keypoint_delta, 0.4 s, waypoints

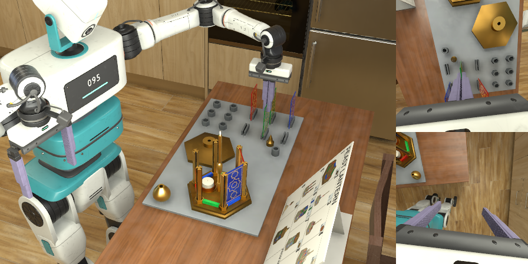R -360 829 917, 0 100 0, -57 0 -82, 128. L 223 987 1425, 0 100 0, -93 0 36, 2. Base. Camera 1997, -1 61 79, 100 1 0

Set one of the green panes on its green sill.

R500500501 L497428491496501503505501499 B500500500
